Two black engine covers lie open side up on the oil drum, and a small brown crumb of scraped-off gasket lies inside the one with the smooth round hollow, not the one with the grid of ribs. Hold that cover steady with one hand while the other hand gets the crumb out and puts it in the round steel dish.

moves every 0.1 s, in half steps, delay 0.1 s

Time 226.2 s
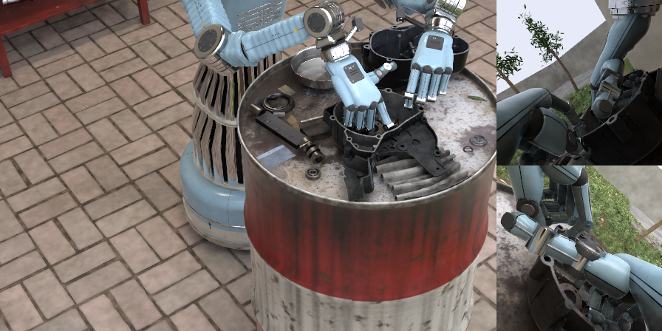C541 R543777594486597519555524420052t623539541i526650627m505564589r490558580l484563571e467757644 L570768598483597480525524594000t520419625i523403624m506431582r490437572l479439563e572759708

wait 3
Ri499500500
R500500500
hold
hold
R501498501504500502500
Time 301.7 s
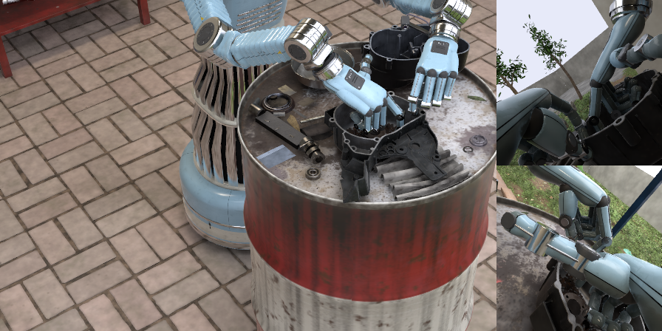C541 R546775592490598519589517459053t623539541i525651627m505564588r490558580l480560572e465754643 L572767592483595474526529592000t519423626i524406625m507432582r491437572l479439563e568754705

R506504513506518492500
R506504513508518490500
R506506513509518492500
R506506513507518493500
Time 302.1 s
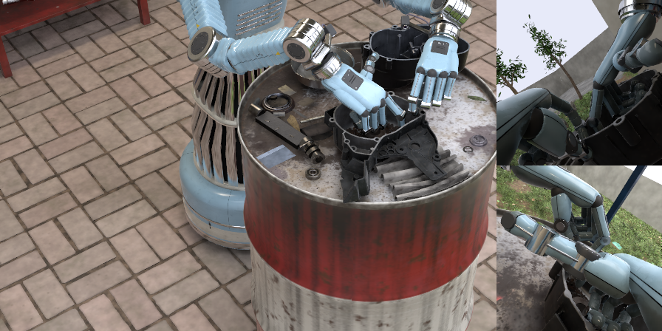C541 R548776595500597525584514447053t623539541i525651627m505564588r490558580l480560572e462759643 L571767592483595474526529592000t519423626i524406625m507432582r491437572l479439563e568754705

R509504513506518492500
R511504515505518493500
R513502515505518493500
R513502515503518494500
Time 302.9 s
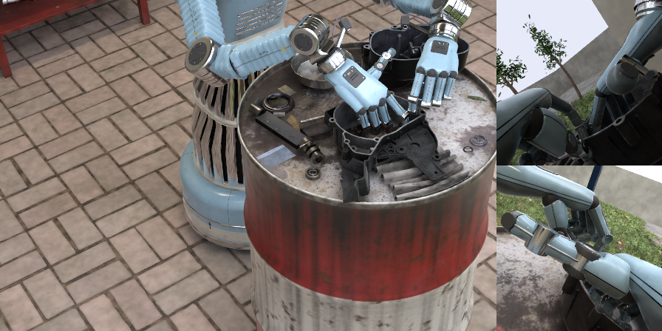C541 R554778600515595529568512427053t623539541i525651627m505564588r490558580l480560572e461765644 L572767592483595474526529592000t519423626i524406625m507432582r491437572l479439563e568754705

R506504497
R503504500
R500504500
R500504500
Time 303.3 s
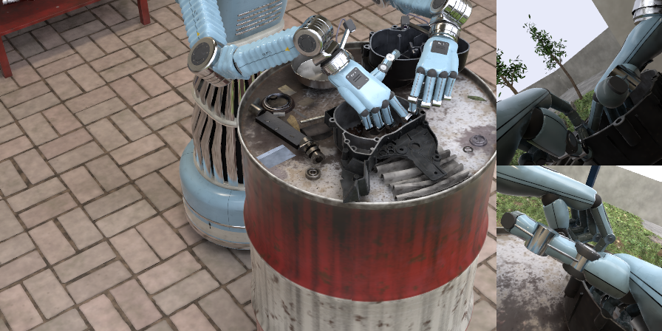C541 R555779600515595529568512427053t623539541i525651627m505564588r490558580l480560572e462765645 L572767592483595474526529592000t519423626i524406625m507432582r491437572l479439563e568754705

R497502500499500501500
R496500498497500503500
R496500498496500504500
R496500498i500501500m500500501
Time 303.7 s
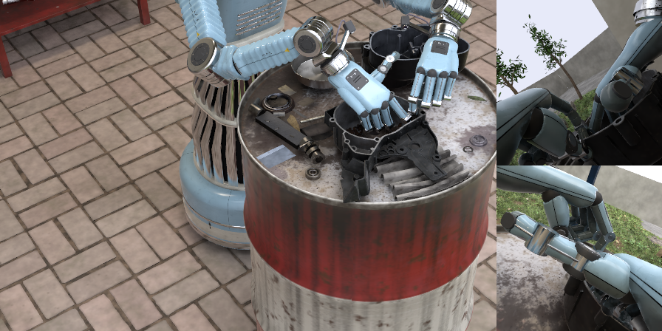C541 R554779599514595528568512427052t623539541i525650627m505564588r490558580l480560572e462765644 L571767592483595474526529592000t519423626i524406625m507432582r491437572l479439563e568754705

R494500497497498503500
R494500497497498506500m500501502
R494500497m500501502
R494500497497500503500i499501500
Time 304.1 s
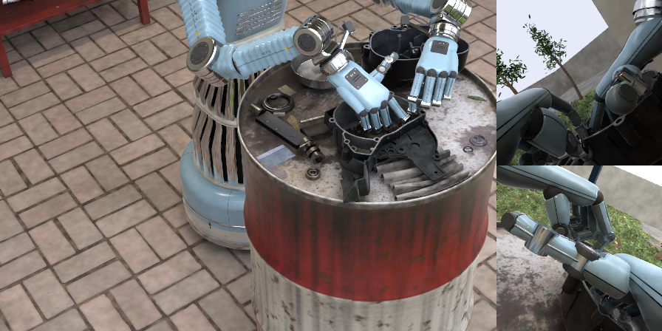C541 R553779599510596525568512428053t623539541i525651627m505564589r490558580l480560572e462764644 L571767592483595474526529592000t519423626i524406625m507432582r491437572l479439563e568754705

R494500497497498503500
R496502498497498503500i499500500
R494502497497498503500i500499500m500500499
R494502497496498504500i501498500
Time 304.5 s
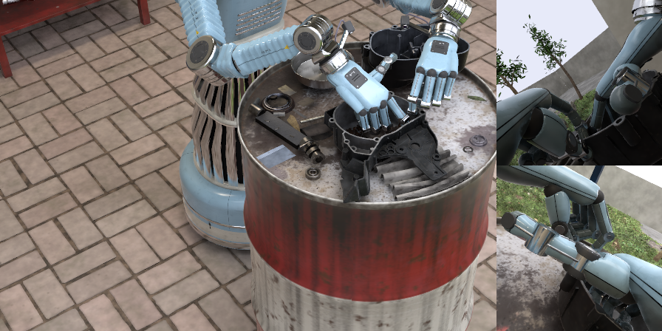C541 R552779598508597523569511428053t623539541i524652627m505564590r490558580l480560572e461764644 L571767592483595474526529592000t519423626i524406625m507432582r491437572l479439563e568754705

R494500497i501499500m499500498
R494498497498498504500m499499499
R493494495497494506500
R496490496495490507500i500501500m500499501
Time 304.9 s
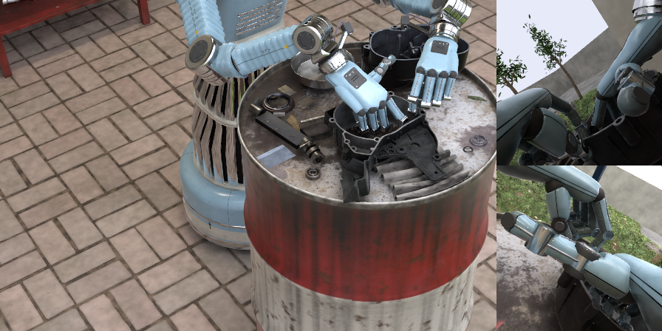C541 R551779597505598521570512429052t623539541i525650627m504564588r490558580l480560572e461763644 L572767592483595474526529592000t519423626i524406625m507432582r491437572l479439563e568754705

R495488494497486506500m501500501
R492488491498484504500
R489488488498482504500
R489490488500480506500
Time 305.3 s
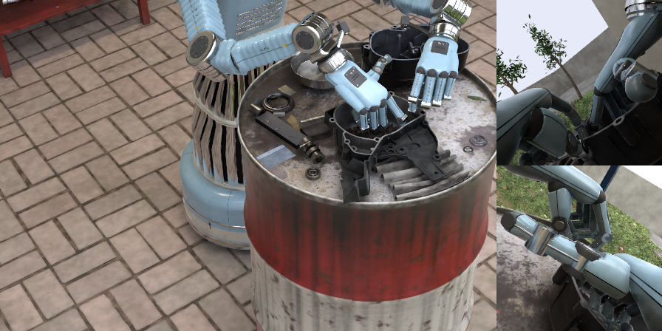C541 R549777595499598519576514437052t623539541i525651627m505564589r490558580l480560572e462759643 L572767592483595474526529592000t519423626i524406625m507432582r491437572l479439563e568754705

R489492488500478506500
R491492490498478504500
R489494488498480504500
R488494489498480507500
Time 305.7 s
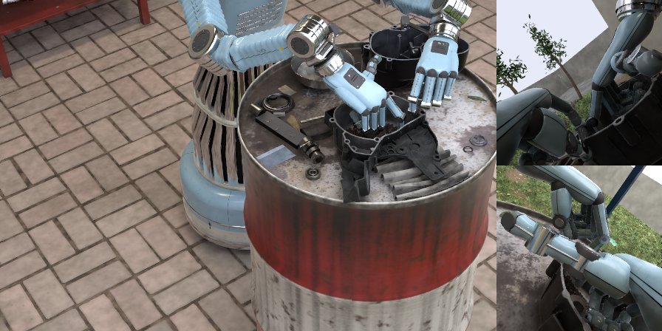C541 R546775592491598518586517452052t623539541i525651627m505564589r490558580l480560572e465754643 L572767592483595474526529592000t519423626i524406625m507432582r491437572l479439563e568754705

R489494491500482506500
R492496491498486504500
hold
R497498500
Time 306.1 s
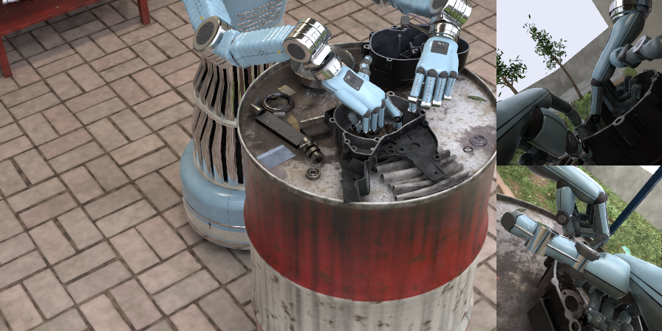C541 R544775590486598516590519461052t623539541i525651627m505564589r490558580l480560572e467751643 L572767592483595474526529592000t519423626i524406625m507432582r491437572l479439563e568754705

R499498501500500500500
hold
hold
hold
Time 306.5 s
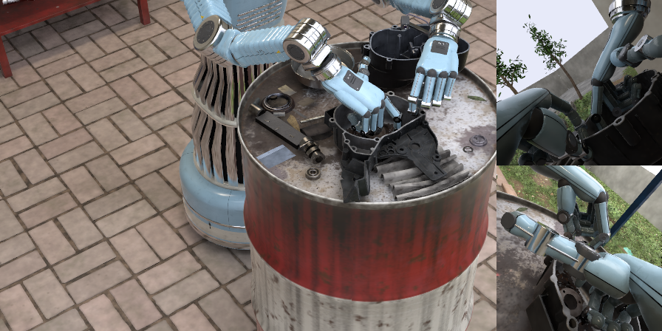C541 R544775590486598516590519461052t623539541i525651627m505564589r490558580l480560572e467751643 L572767592483595474526529592000t519423626i524406625m507432582r491437572l479439563e568754705

hold
R501502504499508499500
R505504509497514497500
R507506510494518497500
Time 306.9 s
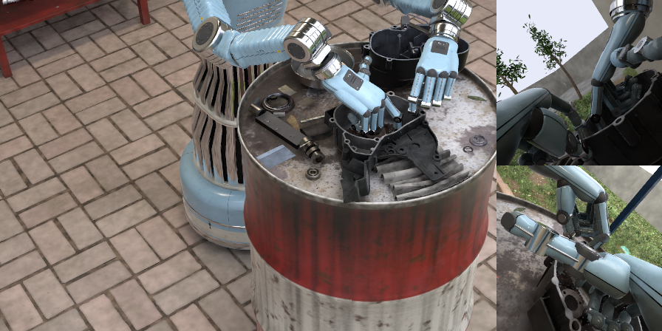C541 R545775591488598516588518456052t623539541i525651627m505564589r490558580l480560572e465753643 L571767592483595474526529592000t519423626i524406625m507432582r491437572l479439563e568754705

R507506510495518497500
R505508512496518496500
R505508512496518496500
R507508510497518497500
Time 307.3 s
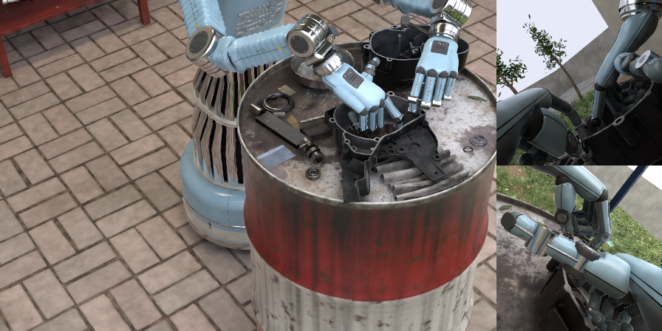C541 R546777593493599513580513442052t623539541i525651627m505564589r490558580l480560572e461758643 L571767592483595474526529592000t519423626i524406625m507432582r491437572l479439563e568754705

R507508510497516497500
R505508509497514500500
R504506507497510500500
R504504504
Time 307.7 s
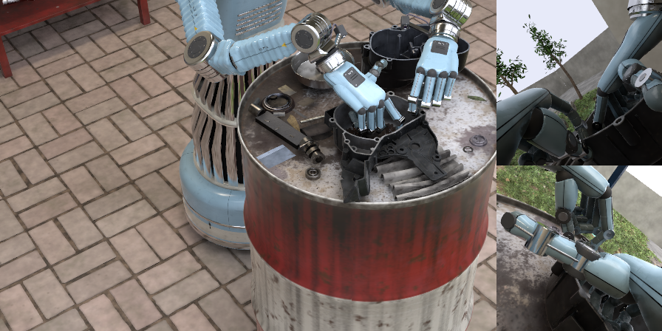C541 R548779594495599512575512435052t623539541i525651627m505564589r490558580l480560572e461761643 L572767592483595474526529592000t519423626i524406625m507432582r491437572l479439563e568754705

R503502503500496500500
R500500503501488499500
R499498501501484499500
R496498501500484497500
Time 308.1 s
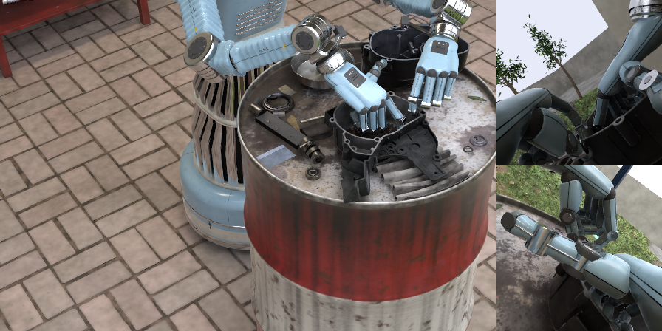C541 R548779595495599512579511440053t623539541i525651627m505564589r490558580l480560572e460761643 L571767592483595474526529592000t519423626i524406625m507432582r491437572l479439563e568754705

R497498503500486497500
R497498503501486499500
R497498503501486499500
R497500503500488497500
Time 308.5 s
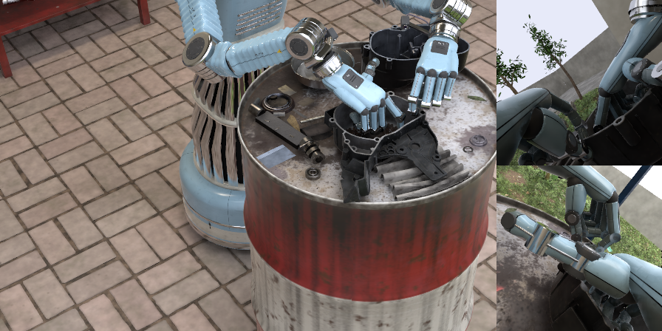C541 R547779595495599512586510449053t623539541i525651627m505564589r490558580l480560572e460761643 L572767592483595474526529592000t519423626i524406625m507432582r491437572l479439563e568754705

R497500503500492500500
R498498504500492500500
R498498504501490499500
R497500503501492499500
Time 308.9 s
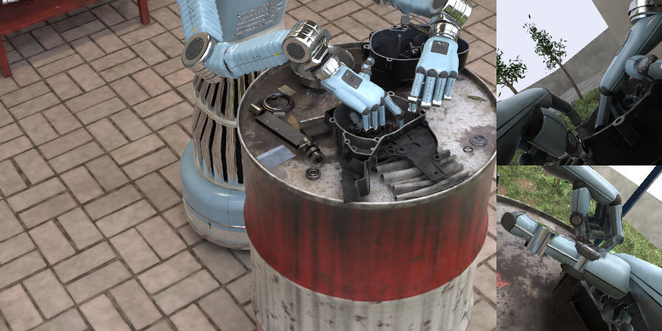C541 R547779596495599512589510456053t623539541i525651627m505564589r490558580l480560572e459761643 L571767592483595474526529592000t519423626i524406625m507432582r491437572l479439563e568754705

R500498503501492499500
R498498504500492500500
R497498503499492499500
R497498503499492499500
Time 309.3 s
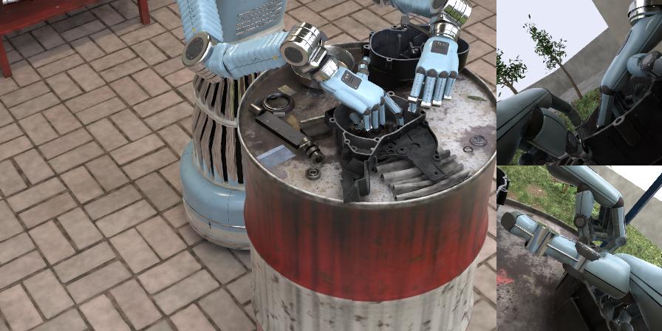C541 R547779596495599512592509461053t623539541i525651627m505564589r490558580l480560572e459761643 L572767592483595474526529592000t519423626i524406625m507432582r491437572l479439563e568754705

R497500503501492499500
R498498504501492499500
R497498503500494500500
R497498503500494500500
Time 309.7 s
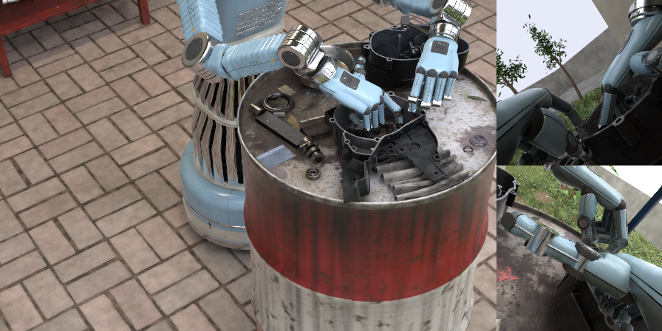C541 R546779597495599512594509467053t623539541i525651627m505564589r490558580l480560572e459761643 L572767592483595474526529592000t519423626i524406625m507432582r491437572l479439563e568754705

R497498503500494500500
R498500504501494499500i500499500
R498500504501494499500i499499500
R497500503500494500500
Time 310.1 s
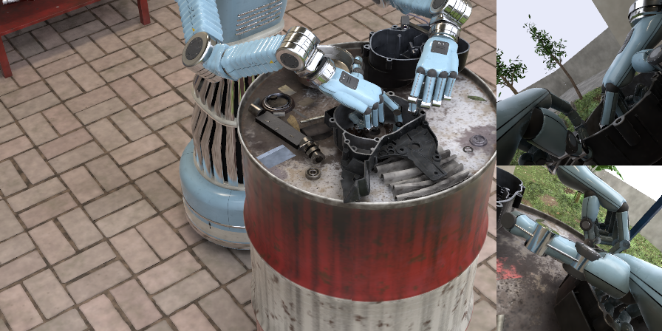C541 R546779597495599512595508471052t623539541i525651627m505564589r490558580l480560572e460761643 L571767592483595474526529592000t519423626i524406625m507432582r491437572l479439563e568754705

R497498503500494500500
R496498504500494500500
R497498505i501500500
R497498506500496500500i502500500
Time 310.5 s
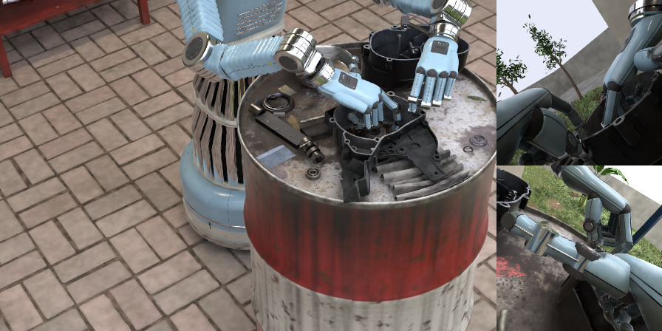C541 R545779598495599512596508475052t623539541i524651627m505564589r490558580l480560572e460761643 L572767592483595474526529592000t519423626i524406625m507432582r491437572l479439563e568754705

R497498503501494499500
R497498503i500500501
R498498504500496500500i499500500
R499500501
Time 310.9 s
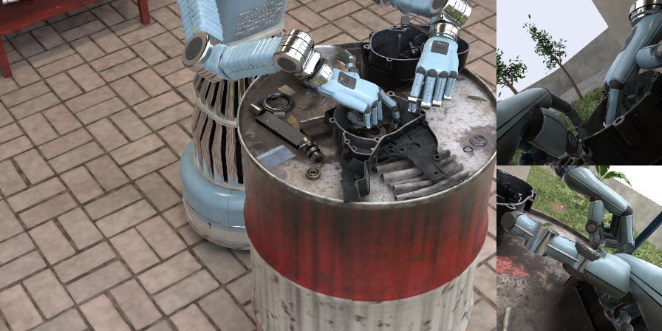C541 R545778598495599512597508478053t623539541i525651628m505564589r490558580l480560572e460761643 L571767592483595474526529592000t519423626i524406625m507432582r491437572l479439563e568754705

R501500499
R503496497
R500488494500502500500
R498470486500508506500
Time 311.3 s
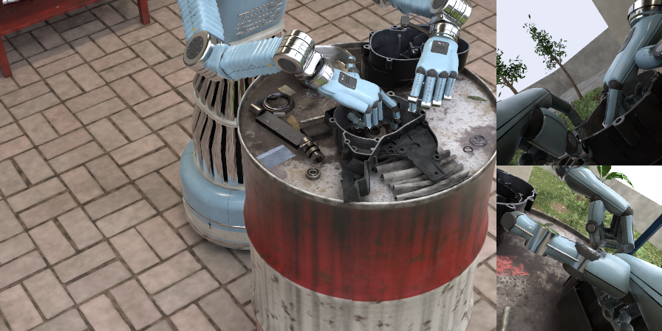C541 R545778598495599512597508479052t623539541i525651627m505564589r490558580l480560572e461759643 L572767592483595474526529592000t519423626i524406625m507432582r491437572l479439563e568754705

R496452474502516511500
R494446473501522513500
R494448476501526513500
R494452476502528511500
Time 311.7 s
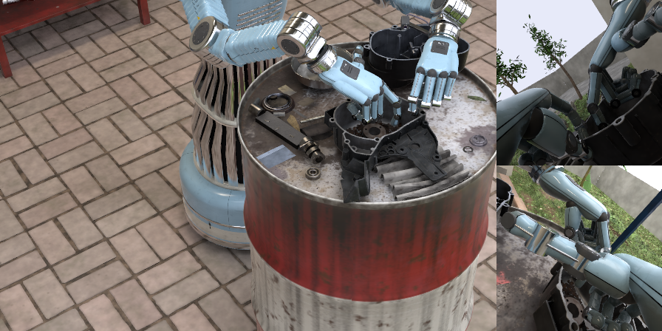C541 R543767592488598515592517464052t623539541i525651627m505564589r490558580l480560572e466748643 L571767592483595474526529592000t519423626i524406625m507432582r491437572l479439563e568754705

R496454477501528510500
R493458477500528508500
R493462480500528508500
R495470483500524508500
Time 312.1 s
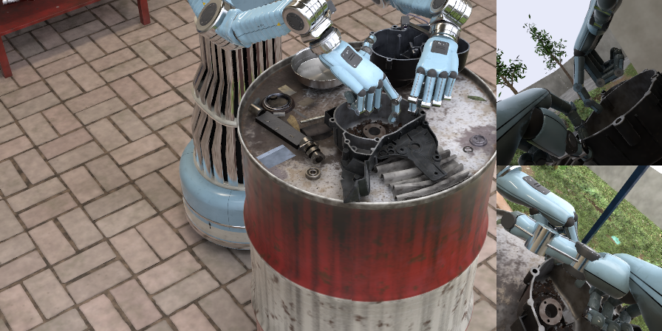C541 R542758587485597520581523446052t623539541i525651627m505564589r490558580l480560572e471738644 L571767592483595474526529592000t519423626i524406625m507432582r491437572l479439563e568754705

R496476487500516506500
R498486491499508501500
hold
hold
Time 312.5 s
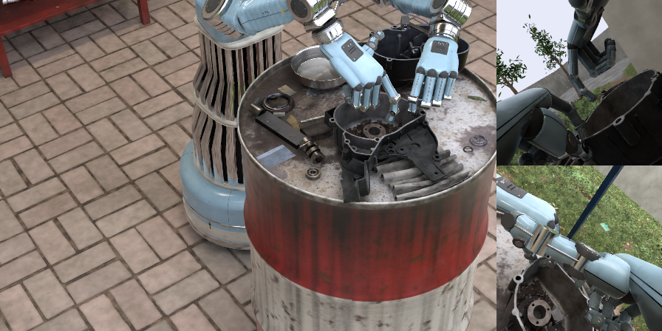C541 R542755585485597521576525440052t623539541i525651627m505564589r490558580l480560572e473734645 L571767592483595474526529592000t519423626i524406625m507432582r491437572l479439563e568754705

hold
Rt489491532i492504500m502504496r500503494l501500494
Rt467485559
Rt439484572i493503500
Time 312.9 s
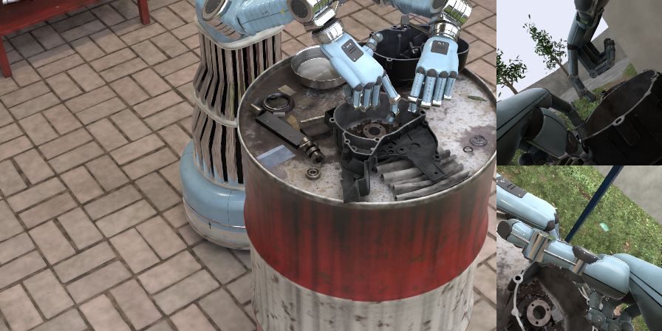C541 R542755585485597520576525440064t614530571i519654627m507567585r490560576l480561567e473734645 L571767592483595474526529592000t519423626i524406625m507432582r491437572l479439563e568754705

Rt413491556m500502496r500501499l500499497
Rt426497529r500501499
Rl501500498
Rr500501499l501501498
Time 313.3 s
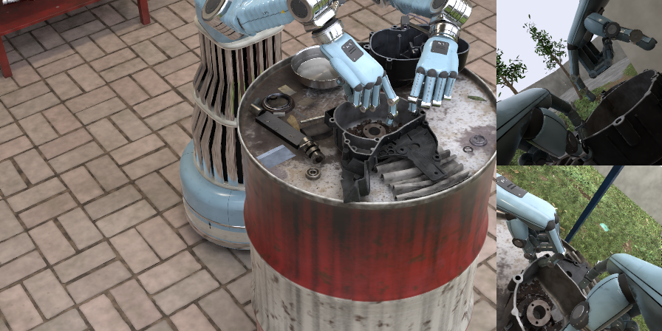C541 R541755585485597520576525440073t524522626i517655627m507569581r490561574l479560564e473734645 L572767592483595474526529592000t519423626i524406625m507432582r491437572l479439563e568754705

Rt492501500r500501499
Rr500501499
R501500501500502500500t497507501i500488500r500501498
R508504500500504500500t499510502
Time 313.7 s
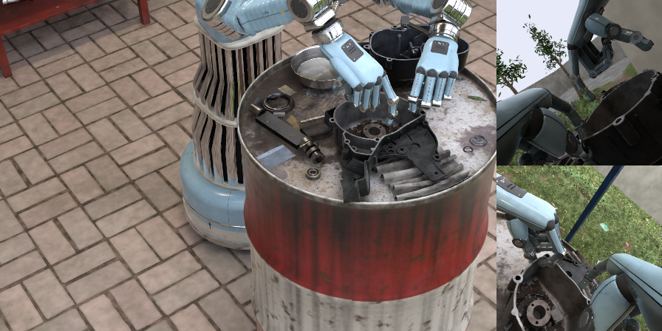C541 R542755585485597520575525439070t517524627i517652628m507569581r491562573l479561563e473734645 L572767592483595474526529592000t519423626i524406625m507432582r491437572l479439563e568754705

R514506501501504501500t500511500i500488500
R515506502500504503500t500510500i500488500
R514506501499506501500t500511500i500488500
R514506501i500488500
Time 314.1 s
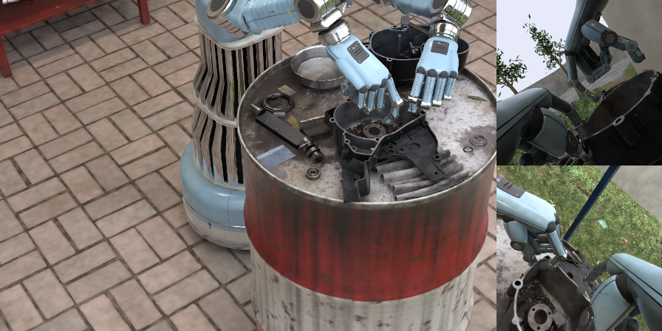C541 R545757585484596521573526436048t516537629i517635627m507569581r491563572l479561563e477733646 L572767592483595474526529592000t519423626i524406625m507432582r491437572l479439563e568754705

R514506501500504500500i500488500
R516506499500506500500t500505498i500488500
R511504501t500505500i500488500
Rt500511500i500488500
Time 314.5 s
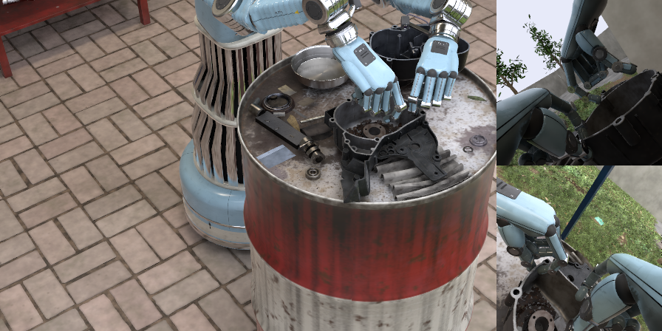C541 R548758585485596522571526434033t517544628i517618627m507569581r491563572l479561563e479733648 L572767592483595474526529592000t519423626i524406625m507432582r491437572l479439563e568754705

Rt500512500i500495500
Rt499511500i499495500
Rt499512499
Rt500512499i500497500
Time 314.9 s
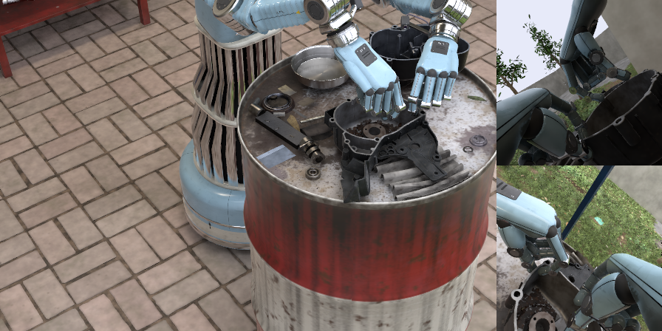C541 R548758585485596522571526434019t517556628i516612627m507570581r491563572l479561563e479733648 L572767592483595474526529592000t519423626i524406625m507432582r491437572l479439563e568754705

Rt499511499
Rt499501500i501496500
Rt499505500i501489498m500499496r500500497l501500497
Rt508503501i504488498m499498493r499498494l501499495
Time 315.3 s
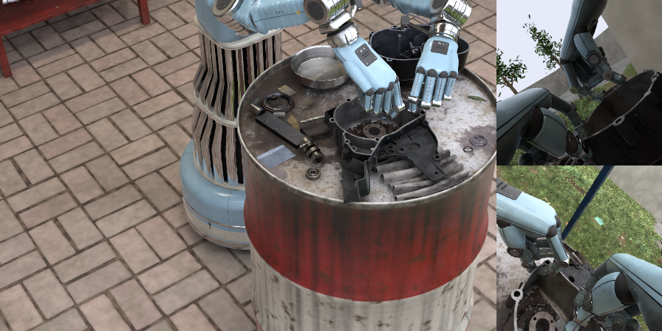C541 R548758585485596522571526434009t517563627i517608627m507569581r491563571l479561562e479733647 L572767592483595474526529592000t519423626i524406625m507432582r491437572l479439563e568754705

Rt507504501i503489497m499498493l501498496
Rt506501501i503489497m500498494r500498495l501498497
Ri502489496m500497496r500498495l501498498
Ri502489496m500497496
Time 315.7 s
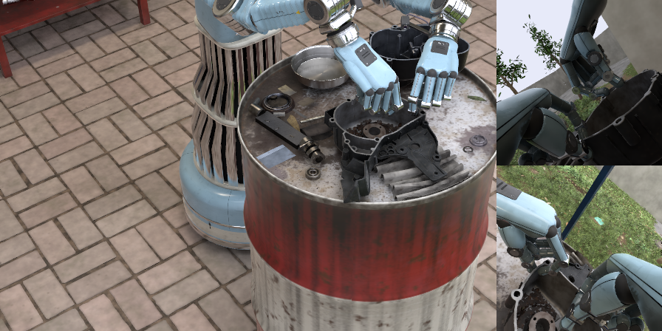C541 R548758585485596522571526434000t524567629i521593623m506567574r491559565l479559557e479733647 L572767592483595474526529592000t519423626i524406625m507432582r491437572l479439563e568754705

Ri501492497m500497496
Rt501505499i501496498m500497496
Rt501504499m500498498
hold
